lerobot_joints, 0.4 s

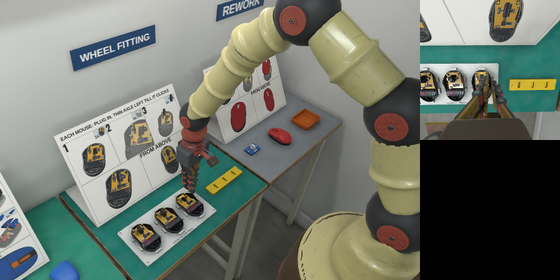R joints 4 24 28 100 -2 28 4, 557 -43 72, 0 -1 -100, -13 -99 1, 6. Torso joints 258. Base. Camera 148 563 910, 38 -65 -66, -82 -56 8
{"j1.pos": 4.4, "j2.pos": 23.8, "j3.pos": 28.5, "j4.pos": 99.7, "j5.pos": -1.5, "j6.pos": 27.7, "j7.pos": 4.4, "grip.pos": 5, "t1.pos": 257.5, "forward.pos": 0.0, "left.pos": 0.0, "turn_left.pos": 0.0}

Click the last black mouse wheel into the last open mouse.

{"j1.pos": 2.2, "j2.pos": 25.8, "j3.pos": 28.7, "j4.pos": 98.1, "j5.pos": 0.6, "j6.pos": 27.0, "j7.pos": 4.1, "grip.pos": 0, "t1.pos": 257.5, "forward.pos": 0.0, "left.pos": 0.1, "turn_left.pos": 0.0}
